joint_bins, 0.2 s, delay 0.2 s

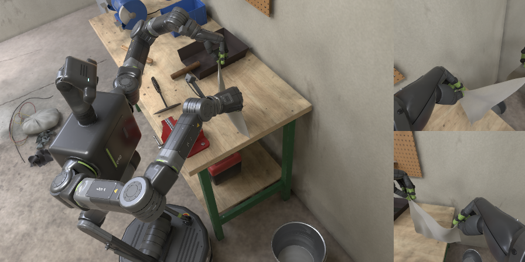R joints 111 11 -87 88 93 -42 60, 433 203 1263, -19 55 -81, 81 55 19, 0, tips 10 47 122, 22 47 125, 1 50 127, -12 47 122, -28 49 110. L joints 75 101 -36 123 93 -74 56, 353 400 1265, 29 -31 -91, -91 -37 -16, 0, tips 14 -43 124, 22 -53 126, 3 -50 126, -13 -47 121, -28 -49 109. Torso joints 353. Camera 710 -629 2144, -30 58 -76, 95 28 -16

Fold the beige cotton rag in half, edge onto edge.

129 114 129 127 120 131 138 1 128 128 128 128 128 128 128 128 128 128 128 128 128 128 128 140 154 116 126 144 128 107 0 128 128 128 128 128 128 128 128 128 128 128 128 128 128 128 128
